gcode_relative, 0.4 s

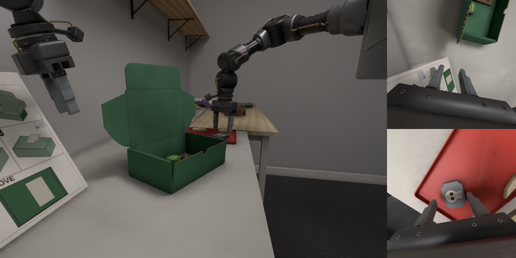R 558 -324 847, 1 8 -100, 94 -35 -2, 71. L 663 285 996, -7 -26 -96, -99 16 3, 36. Base. Camera 226 539 1052, 47 -85 -22, -87 -49 1

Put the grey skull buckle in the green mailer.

T1 G91 G1 X3.3 Y-1.6 Z-24.2 A0.0 B0.0 C0.0 S71.3
